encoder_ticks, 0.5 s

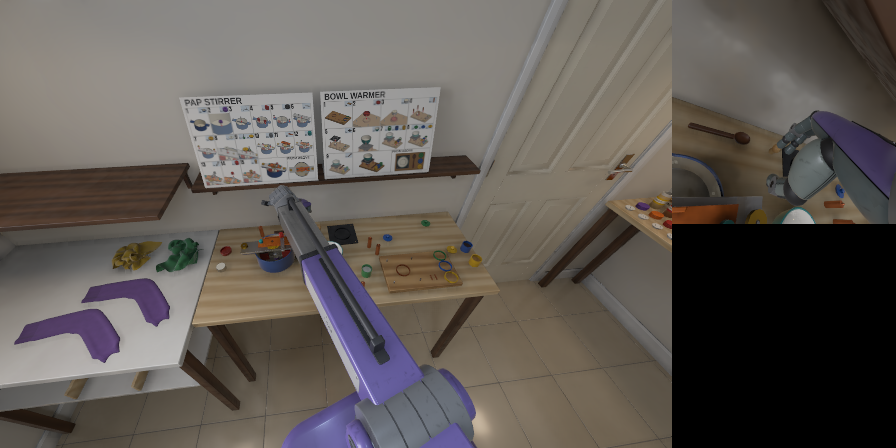R joints 0 86 206 -31 -62 51, 822 -71 161, -2 -5 -100, 73 -68 2, 38, tips 15 21 122, 23 74 123, 7 74 123, -8 32 78, -18 32 70. Torso joints 708. Base. Camera 31 136 892, 66 -31 -69, -43 -90 0
2046,3027,206,1700,1347,2630,38,15,21,122,23,74,123,7,74,123,-8,32,78,-18,32,70,708,0,0,2048

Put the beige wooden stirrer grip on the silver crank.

2158,2969,239,1872,1557,2271,38,15,21,122,23,74,123,7,75,123,-9,31,77,-18,33,70,708,0,0,2048
